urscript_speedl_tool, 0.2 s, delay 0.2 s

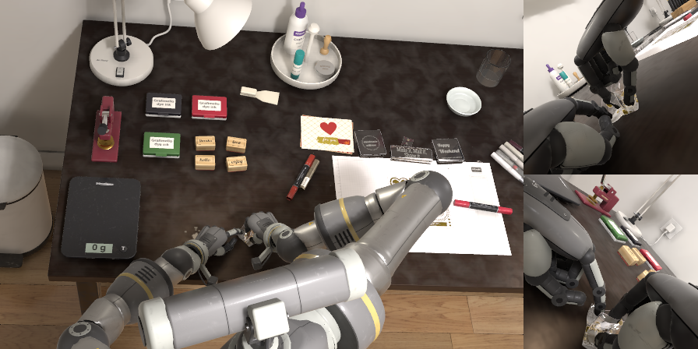R 172 1585 902, -9 98 17, -49 -19 85, 0, tips 13 33 104, 14 48 104, 6 37 57, -8 34 51, -18 34 46. L 114 1614 881, 35 91 24, -46 39 -80, 0, tips 27 -65 80, 24 -92 102, 5 -33 54, -8 -32 50, -18 -32 46. Camera 2360, 10 82 56, 99 -12 0

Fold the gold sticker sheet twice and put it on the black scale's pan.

speedl(in_tool([-0.008, 0.010, -0.007, -0.43, -0.11, 0.32]), a=5) # right
rq_move(217) # right
set_thumb([-0.001, -0.018, 0.002]) # right
set_index([0.002, 0.004, 0.000]) # right
set_middle([0.000, 0.000, 0.007]) # right
set_ring([0.000, -0.001, 0.009]) # right
set_little([0.000, 0.000, 0.000]) # right
speedl(in_tool([0.000, 0.000, 0.000, 0.00, 0.00, 0.00]), a=5) # left
rq_move(255) # left
set_thumb([0.000, 0.000, 0.000]) # left
set_index([0.000, 0.000, 0.000]) # left
set_middle([0.000, 0.000, 0.000]) # left
set_ring([0.000, 0.000, 0.000]) # left
set_little([0.000, 0.000, 0.000]) # left
